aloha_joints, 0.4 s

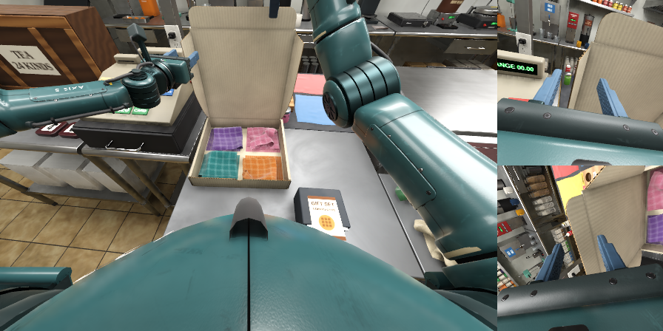R joints 88 -9 -23 59 6 -104 -62, 663 -62 433, 70 -6 -71, -70 7 -71, 54. L joints 92 51 -99 104 -10 -42 -79, 659 188 313, 98 -21 0, -21 -98 -1, 58. Torso joints 436. Base. Head 0 52. Camera 104 0 497, 62 0 -79, 0 -100 0
[1.600, 0.887, -1.730, 1.814, -0.169, -0.730, -1.373, 0.52, 1.532, -0.160, -0.402, 1.036, 0.106, -1.809, -1.079, 0.49, 0.436, 0.000, 0.000, 0.000, 0.001, 0.908]

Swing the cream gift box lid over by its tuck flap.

[1.625, 0.953, -1.761, 1.893, -0.189, -0.717, -1.352, 0.58, 1.535, -0.161, -0.402, 1.033, 0.106, -1.808, -1.079, 0.49, 0.436, 0.000, 0.000, 0.000, -0.002, 0.906]
